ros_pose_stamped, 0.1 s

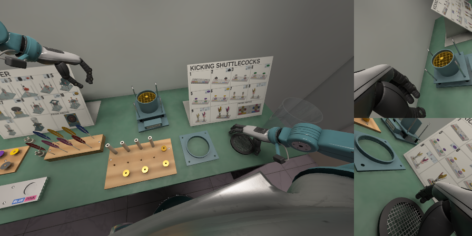R 288 -399 18, 1 1 -100, 95 30 2, 96, tips 15 -22 117, 21 115 119, 4 116 120. L 634 189 253, 0 0 -100, -59 80 0, 19, tips 15 -30 125, 21 -64 126, 4 -64 125. Base. Head -19 53. Camera 155 -24 533, 57 -20 -80, -33 -95 0
right_pose: {position: {x: 0.2875, y: -0.3986, z: 0.0180}, orientation: {x: 0.592, y: 0.806, z: 0.008, w: 0.003}}
right_gripper: {position: 0.0960}
right_thumb: {thumb_x: 0.0151, thumb_y: -0.0225, thumb_z: 0.1173}
right_index: {index_x: 0.0210, index_y: 0.1149, index_z: 0.1186}
right_middle: {middle_x: 0.0038, middle_y: 0.1159, middle_z: 0.1197}
left_pose: {position: {x: 0.6344, y: 0.1893, z: 0.2529}, orientation: {x: -0.313, y: 0.950, z: 0.000, w: 0.000}}
left_gripper: {position: 0.0194}
left_thumb: {thumb_x: 0.0150, thumb_y: -0.0298, thumb_z: 0.1245}
left_index: {index_x: 0.0212, index_y: -0.0643, index_z: 0.1258}
left_middle: {middle_x: 0.0037, middle_y: -0.0641, middle_z: 0.1251}
base: {forward: 0.0000, left: 0.0000, turn_left: 0.000}
head: {pan: -0.331, tilt: 0.921}

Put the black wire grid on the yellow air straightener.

right_pose: {position: {x: 0.2874, y: -0.3984, z: 0.0162}, orientation: {x: 0.592, y: 0.806, z: 0.007, w: 0.004}}
right_thumb: {thumb_x: 0.0151, thumb_y: -0.0213, thumb_z: 0.1174}
right_index: {index_x: 0.0210, index_y: 0.1163, index_z: 0.1181}
right_middle: {middle_x: 0.0038, middle_y: 0.1164, middle_z: 0.1192}
left_pose: {position: {x: 0.6344, y: 0.1893, z: 0.2529}, orientation: {x: -0.312, y: 0.950, z: -0.001, w: 0.000}}
left_gripper: {position: 0.0195}
left_thumb: {thumb_x: 0.0150, thumb_y: -0.0299, thumb_z: 0.1245}
left_index: {index_x: 0.0212, index_y: -0.0647, index_z: 0.1258}
base: {forward: 0.0000, left: -0.0001, turn_left: 0.000}
head: {pan: -0.329, tilt: 0.921}
